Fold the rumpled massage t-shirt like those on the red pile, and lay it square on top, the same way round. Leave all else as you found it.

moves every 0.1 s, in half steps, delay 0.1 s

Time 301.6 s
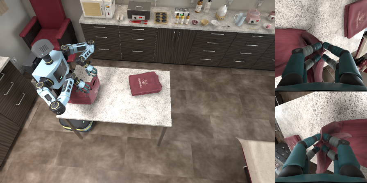C556 R382832475548588492413548514000t518495632i519510631m481507631r481491632e345785403 L393831527546589493588454487001t519511629i519494627m481491628r481509629e377800602

R511498498 L513498499 B494500500
R513498499 L513498499 B493500500
R517500497 L515498498 B493500500
R517500497e499494498 L517500497 B492500500
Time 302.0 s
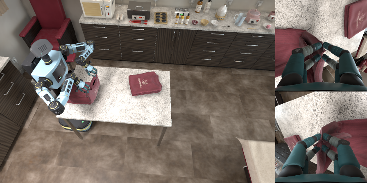C556 R381832475548588492413548514000t518495632i519510631m481507631r481491632e342786404 L392831527546589493588454487001t519511629i519494627m481491628r481509629e374800603

R521500497 L521500497 B491500500
R523498496 L523500496 B490499500
R524498498 L523498496 B490499500
R525498495 L525498495 B489500500
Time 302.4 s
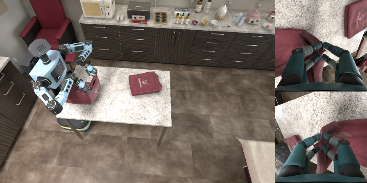C556 R381832475547588492413548514000t518495632i519510631m481507631r481491632e338785404 L392831527546589493588454487001t519511629i519494627m481491628r481509629e370799603

R528498496 L528498496 B488500500
R529498497 L530498499 B487500500
R530498496 L530498496 B487500500
R532498495 L532498495 B487500500
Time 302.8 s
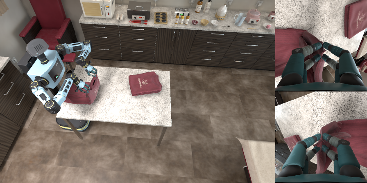C556 R381832475547588492413548514000t518495632i519510631m481507631r481491632e333785406 L392831527546589493588454487001t519511629i519494627m481491628r481509629e365799603

R534498494 L535500496 B486499500
R535500493 L536500495 B485499500
R535498493 L535498496 B485500500
R536498495 L535498496 B485500500
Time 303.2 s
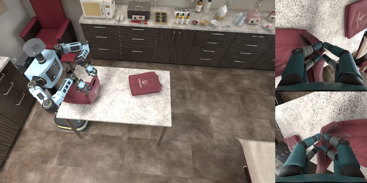C556 R381832475547588492413548514000t518495632i519510631m481507631r481491632e328785407 L392831527546589493588454487001t519511629i519494627m481491628r481509629e359799603

R539498496 L537498497 B484500500
R539500496 L541500495 B483500500
R540498493 L540498493 B483500500
R540498493 L540498493 B483499500
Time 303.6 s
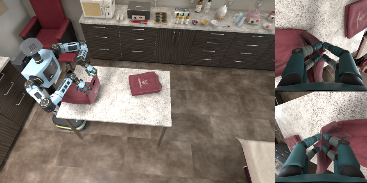C556 R381832475547588492413548514000t518495632i519510631m481507631r481491632e322786410 L392831527546589493588454487001t519511629i519494627m481491628r481509629e353799602

R543498494 L541498495 B483499500
R543500494 L543498494 B483500500
R543498494 L543498494 B483500500
R541498495 L544498495 B483500500
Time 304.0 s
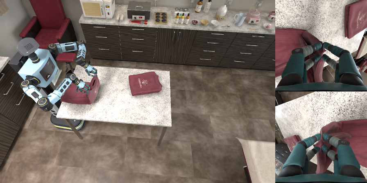C556 R381832475547588492413548514000t518495632i519510631m481507631r481491632e317786413 L392831527545589493588454487001t519511629i519494627m481491628r481509629e347799601

R543498494 L543498494 B483499500
R543498494 L543498494 B482499500
R543498494 L543498494 B482500500
R543498494 L540498493 B482500500
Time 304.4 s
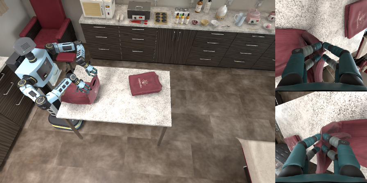C556 R382832475547588492413548514000t518495632i519510631m481507631r481491632e313787415 L393831527545589493588454487001t519511629i519494627m481491628r481509629e342799600

R543498494 L542498497 B483500500
R543498494e513494518 L543500494 B483500500
R543498494 L543498494 B483500500
R540498493 L541498495 B483499500
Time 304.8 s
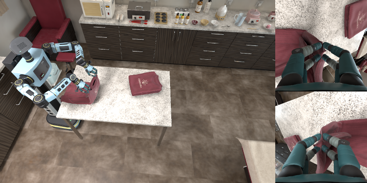C556 R382832475547588492413548514000t518495632i519510631m481507631r481491632e306786420 L393831527545589493588454487001t519511629i519494627m481491628r481509629e334798597

R538498494 L538496494 B484499500
R538498494 L538498494 B484500500
R538498494 L538498494 B484500500
R537498497 L537500497 B485500500
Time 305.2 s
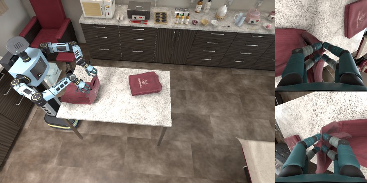C556 R382832475547588492413548514000t518495632i519510631m481507631r481491632e301786424 L393831527545589493588454487001t519511629i519494627m481491628r481509629e329797594

R536498495 L536498495 B485499501
R535498493 L536498495 B486499500
R534498494 L534498494 B486500500
R531498494 L532498495 B487500500
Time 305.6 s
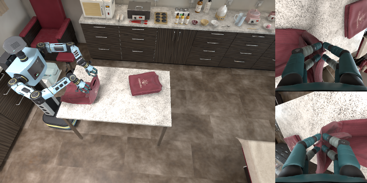C556 R382832475547588493413548514000t518495632i519510631m481507631r481491632e297786429 L393831527545589493588454487001t519511629i519494627m481491628r481509629e324796591

R531498498 L530498496 B487500500
R529498497 L529498497 B488500500
R528498496 L528498496 B488500500
R525498495 L526498497 B489500500
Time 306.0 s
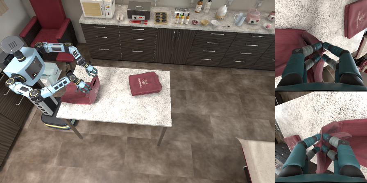C556 R382832475547588493413548513000t518495632i519510631m481507631r481491632e295787432 L393831527546589493588454487001t519511629i519494627m481491628r481509629e320796588

R523498496 L523498496 B490500500
R521498497 L521498497 B491499500
R521498497 L520498498 B492499500
R519498496 L517498497 B492500500
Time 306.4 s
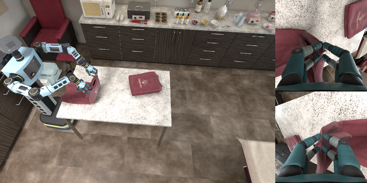C556 R383832475547588493413548514000t518495632i519510631m481507631r481491632e292787437 L394831527546589493588454487001t519511629i519494627m481491628r481509629e315795584

R515498498 L516498500 B493500500
R512498500 L513498499 B494500500
R511498498 L511498498 B495500500
R510500497 L511498498 B495500500
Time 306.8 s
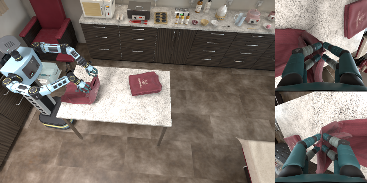C556 R383832475547588493413548514000t518495632i519510631m481507631r481491632e290787440 L394831527546589493588454487000t519511629i519494627m481491628r481509629e313794582

R508500498 L508498498 B496500500
R504498500 L504498500 B497500500
R503498501 L503498501
hold
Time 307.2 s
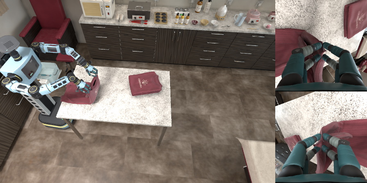C556 R383832475548588493413548514000t518495632i519510631m481507631r481491632e289787442 L394831527546589493588454487000t519511629i519494627m481491628r481509629e312794580

hold
hold
hold
hold
hold
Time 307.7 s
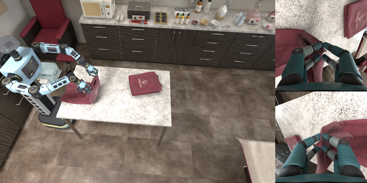C556 R383832475548588492413548514000t518495632i519510631m481507631r481491632e289787442 L394831527546589493588453487000t519511629i519494627m481491628r481509629e312793580

hold
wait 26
B496500500
B486500500
B472500500
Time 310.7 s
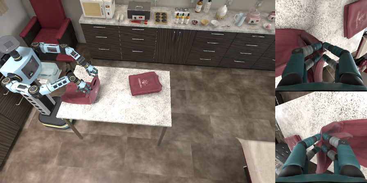C556 R383832475547588493413548514000t518495632i519510631m481507631r481491632e289787442 L394831527546589493588454487000t519511629i519494627m481491628r481509629e311793580

B459500499
B448499499
B442499499
B441499499
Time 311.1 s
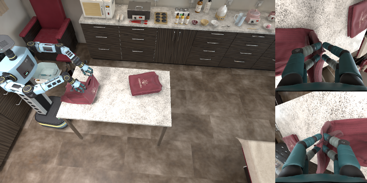C556 R367832477548588492413548514000t518495632i519510631m481507631r481491632e272787444 L378831529546589493588454487000t519511629i519494627m481491628r481509629e295793583

B444500499
B451500500
B462500500
B475499500
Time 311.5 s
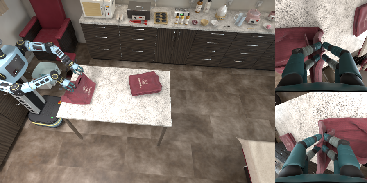C556 R340832481548587492414548514000t518495632i519510631m481507631r481491632e245787449 L351831533546588493587453487000t519511629i519494627m481491628r481509629e268794586

hold
hold
hold
hold
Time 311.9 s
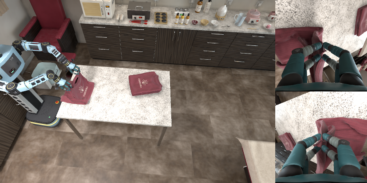C556 R337833481547588492413548514000t518495632i519510631m481507631r481491632e243787449 L348831533546589493588454487000t519511629i519494627m481491628r481509629e265794586

hold
hold
hold
hold
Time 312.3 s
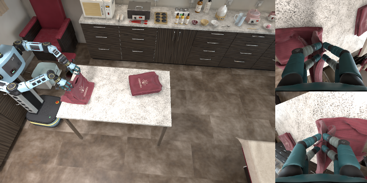C556 R336832481548587492414548514000t518495632i519510631m481507631r481491632e242787449 L348831533546588493587453487000t519511629i519494627m481491628r481509629e265793587

hold
hold
hold
hold
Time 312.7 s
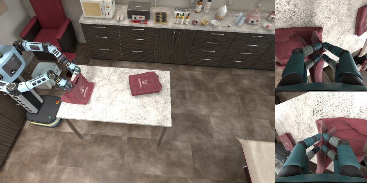C556 R337832481548588492413548514000t518495632i519510631m481507631r481491632e242787449 L348831533546589493588454487000t519511629i519494627m481491628r481509629e265793587

hold
hold
R488504503501500497500 L486502504501500497500
R472506504499500494500 L472506504499500494500
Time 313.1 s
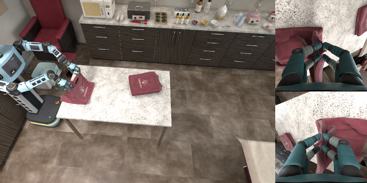C556 R336832481548587492414548514000t518495632i519510631m481507631r481491632e242787448 L348831533546588493587453487000t519511629i519494627m481491628r481509629e265794587

R460510507499500491500 L458510508499500491500
R451512508498500489500 L449514509498500489500
R447518508498500489500 L443518510497500488500
R445520509497500488500 L438522508497500488500
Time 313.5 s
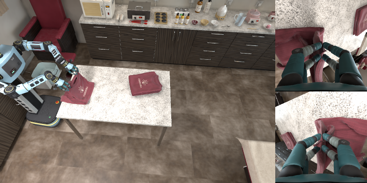C556 R330834482553584491417554513000t518495632i519510631m481507631r481491632e239788440 L340833534552585492584448487000t519511629i519494627m481491628r481509629e264797597

R445526509499500487500 L438524508498502485500
R445530509498500485500 L438528508498502485500
R446536511498500485500 L439534510498502485500i500522487
R448540510498500485500 L442540511498500485500
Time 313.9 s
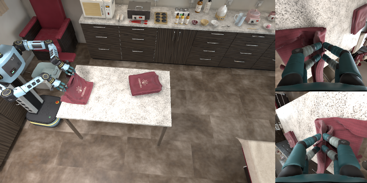C556 R321839484560579490422561513000t518495631i519510631m481507631r481491632e235790433 L331838536559580491579440487000t519511629i519494627m481492628r481509629e262801607

R452546509498500485500 L445548509498500485500
R457550506498500485500 L451552508498500485500
R461552504498500485500 L456554505498500485500t500482491
R466550506499500487500 L459554505498500485500
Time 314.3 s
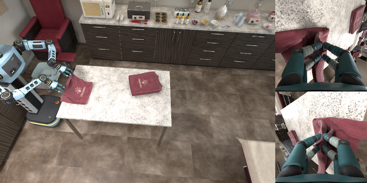C556 R314847485567573489428568512000t518495631i519510631m481507631r481491632e232795429 L323846537566574490573433488000t519511629i519494627m481492628r481509629e258807613

R471548505499500487500 L461554504497502488500i500522487
R473546506499500487500 L465550504497502488500
R477542504498500489500 L470544504498502489500
R480536502499500491500e496520500 L475538505499500491500
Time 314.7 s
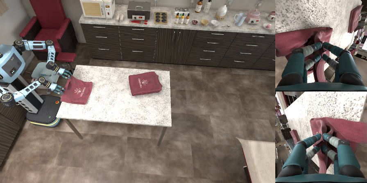C556 R310855486573568489433573512000t518495631i519510631m481507631r481491632e230800428 L317854538572569489568427489000t519511629i519494627m481492628r481509629e255811616

R487524501e497510499 L483526503499500494500
R493512500500500496500e500502500
hold
hold
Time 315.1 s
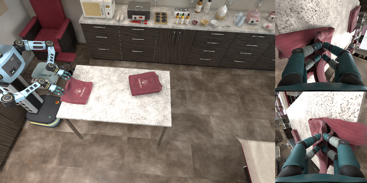C556 R309858486574566489435575512000t518495631i519510631m481507631r481491632e230801428 L315858538574567488566426489000t519511629i519494627m481492628r481509629e254813616

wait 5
R498498501
Re500504500 Le503500498
hold
Re499510498 Le504506500
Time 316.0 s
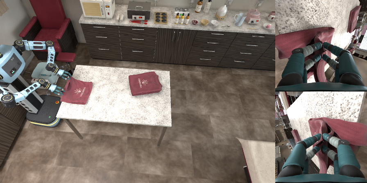C556 R309858486574566489435575512000t518495631i519510631m481507631r481491632e230801428 L315858538573567488566426489000t519511629i519494627m481492628r481509629e254813616

R497496499 L498496501
Re501512497 Le503514501
Re501514497 Le503516501
Re501516497 Le504520500
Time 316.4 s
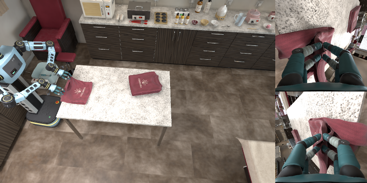C556 R309858486574566489435575512000t518495631i519510631m481507631r481491632e230803427 L315857538573567488566426489000t519511629i519494627m481492628r481509629e255815617

Re501516497 Le504518500
R498498501e501518497 Le504520500
Re501520497 Le504522500
Re501522497 Le504524500
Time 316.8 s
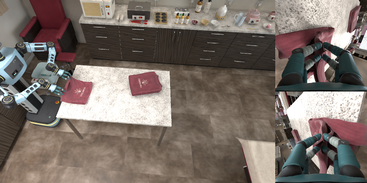C556 R309858486574566489435575512000t518495631i519510631m481507631r481491632e230805427 L315857538573567488566426489000t519511629i519494627m481492628r481509629e255818617

Re501522497 Le506524499
Re499524498 Le505526497
Re499524498 Le505528497
Re499526498 Le505528497
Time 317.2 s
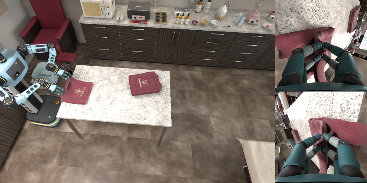C556 R309858486574566489435575512000t518495631i519510631m481507631r481491632e230809426 L315857538573567488566426489000t519511629i519494627m481492628r481509629e256822617

Re499528498 Le507530496
Re499530498 Le507530496
Re500532500 Le507532496
Re500532500 Le507532496
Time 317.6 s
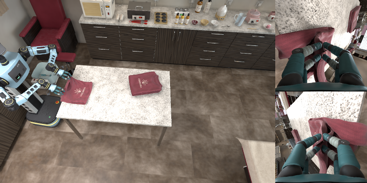C556 R309858486574566489435575512000t518495631i519510631m481507631r481491632e229814426 L315857538573567488566426489000t519511629i519494627m481492628r481509629e257828617

Re500532500 Le506534494
Re500530500 Le506532494
Re501528502 Le506530494
Re501528502 Le506530494
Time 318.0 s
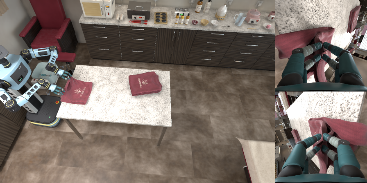C556 R309858486574566489435575512000t518495631i519510631m481507631r481491632e229818426 L315857538573567488566426489000t519511629i519494627m481492628r481509629e258832617

Re501528502 Le506528494
Re499528503 Le505526493
Rt501523486e500528504 Le507528492
Re500532504 Le507530492
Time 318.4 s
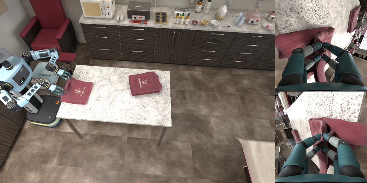C556 R309858486574566489435575512000t518495631i519510631m481507631r481491632e229823426 L315857538573567488566426489000t519511629i519494627m481492628r481509629e259836616

Re500534504 Le506532490
Re500532504 Le506532490
Re500530504 Le506530490
Re501530506 Le506528490
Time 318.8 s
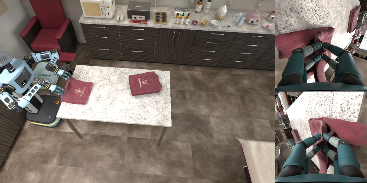C556 R309858486574566489435575512000t518495631i519510631m481507631r481491632e229829426 L315857538573567488566426489000t519511629i519494627m481492628r481509629e260843615

Re501530506 Le506528490
Re501530506 Le506526490
Re501528506 Le506526490
Re500526507 Le504524491
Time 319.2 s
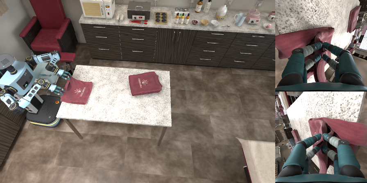C556 R309858486574566489435575512000t518495631i519510631m481507631r481491632e229833427 L315857538573567488566426489000t519511629i519494627m481492628r481509629e260846614

Re501528509 Le505526488
Re501532509 Le505528488
Re502532511 Le504528486
Re502532511 Le504528486
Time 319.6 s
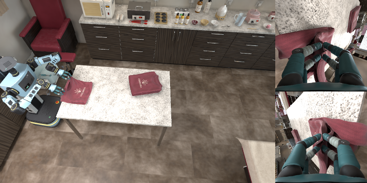C556 R309858486574566489435575512000t518495631i519510631m481507631r481491632e229839428 L315857538573567488566426489000t519511629i519494627m481492628r481509629e261851612

Re502530511 Le504528486
Re502530511 Le502526487
Re500530512 Le501526486
Re501532513 Le501526486
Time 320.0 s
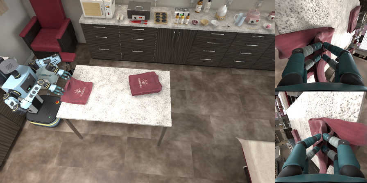C556 R309858486574566489435575512000t518495631i519510631m481507631r481491632e229842430 L315857538573567488566426489000t519511629i519494627m481492628r481509629e261855610

Re501532513 Le500528484
Re502532515 Le500528484
Re502530515 Le500526484
Re501528513 Le498524485
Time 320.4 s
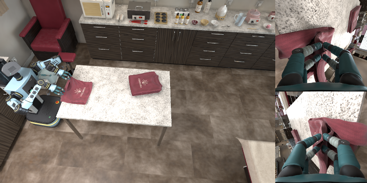C556 R309858486574566489435575512000t518495631i519510631m481507631r481491632e229849432 L315857538573567488566426489000t519511629i519494627m481492628r481509629e261860607

Re500526512 Le499520487
Re500522512 Le499518487
R498500501e502520511 Le498516489
Re502518511 Le498516489
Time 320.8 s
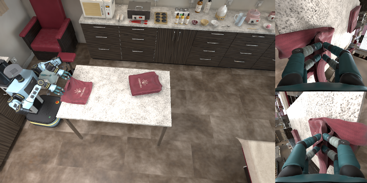C556 R309858486574566489435575512000t518495631i519510632m481507631r481491632e229852434 L315857538573567488566426489000t519511629i519494627m481492628r481509629e261863605

Re501518509 Le499514491
Re501516509 L497502499e499514491
Re501514509 Le498512492
hold
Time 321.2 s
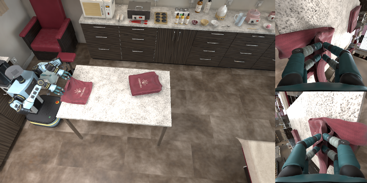C556 R309858486574566489435575512000t518495631i519510632m481507631r481491632e229855436 L315857538573567488566426489000t519511629i519494627m481492628r481509629e261865603

R497500499e500510504 Le499508494
Re500508504
hold
hold
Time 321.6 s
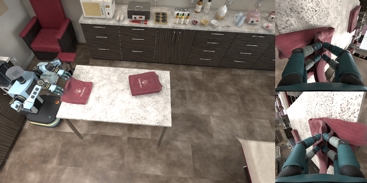C556 R309858486574566489435575512000t518495631i519510632m481507631r481491632e228856437 L315858538573567488566426489000t519511629i519494627m481492628r481509629e260866603

hold
hold
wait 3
R489502502500500496500 L489502502500500496500
R480506502499500491500 L480506502499500491500
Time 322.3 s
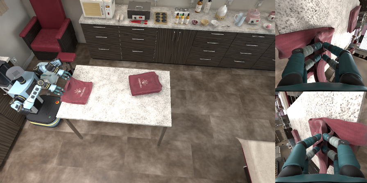C556 R308858486575565489436576512000t518495631i519510632m481507631r481491632e228856436 L315858538574567488566425489000t519511629i519494627m481492628r481509629e260866603

R471508503497500488500 L471508503499500487500
R469512502498500485500 L468512505498500485500
R465516504497500483500 L465516504499500482500
R464520505498500480500 L464520505498500480500
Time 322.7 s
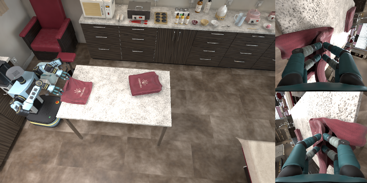C556 R304859486579560488441580511000t518495631i519510632m481507631r481491632e227857433 L311859539579561488560421490000t519511629i519494627m481492628r481510629e260868606

R464522505497500479500 L462524506497500479500
R464526505496500477500 L465528507496500477500
R468532505496500477500 L469534506496500477500
R472536504496500477500 L473538506498500476500i500522487
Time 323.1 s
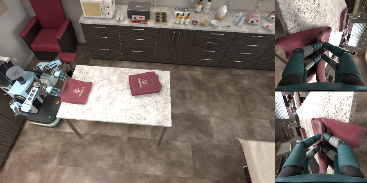C556 R298864487587547487454588509000t518495631i519510632m481507631r481491632e223861427 L305863540587548487547412492000t519511629i519494627m481492628r481510629e259873613

R479542503496500477500 L479542503498500476500r500473483
R481544504496500477500 L483544503498500476500
R485546502497500479500 L488546503497500479500
R489544502497500479500 L489546502497500479500
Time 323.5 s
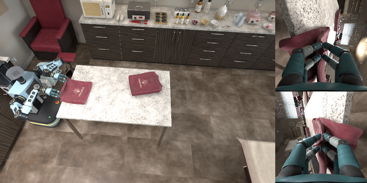C556 R296870488592536486465593507000t518495631i519510632m481507631r481491632e222864424 L302870540592537486536407493000t519511629i519495627m481492628r481510629e258877616

R492542502498498480500 L491544501498500480500
R492540502498498480500 L493542500499500482500
R494538501497500483500 L496536500498500485500
R494532501498500485500 L497528499498500485500
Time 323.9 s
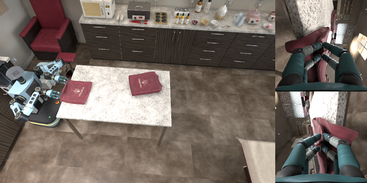C556 R295876488596525486476597505000t518495631i519510632m481507631r481491632e222868422 L301877540596526486525403494000t519511629i519495627m481492628r481510629e257882619

R496522500 L499518498
hold
L498504501
hold
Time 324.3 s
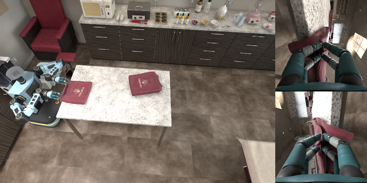C556 R294880488597520486481598505000t518495631i519510632m481507631r481491632e222871421 L301880540597521486520402495000t519511629i519495627m481492628r481510629e257885620

L498500501
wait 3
R496496500 L496496500
R492494502 L492494502
R488490503 L488490503501500502500
